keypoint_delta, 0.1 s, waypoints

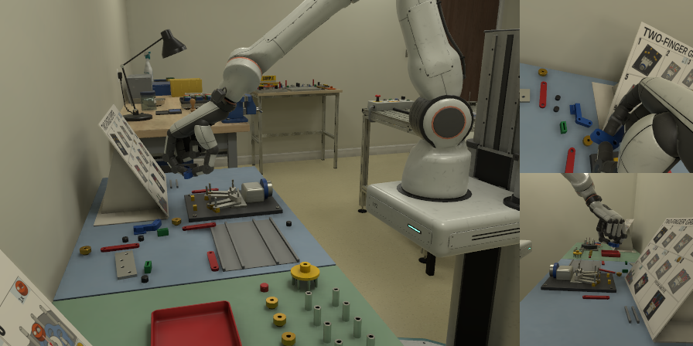R -177 311 1065, -2 100 -8, -95 0 32, 1, tips 24 51 154, 26 82 156, 9 64 89, -15 61 79, -31 60 73. Base. Camera 1264, -1 28 96, 100 2 0

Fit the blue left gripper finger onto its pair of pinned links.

R500501509497499500505499496t502516493i503485492m500500500r500501500l501499501 B500501500
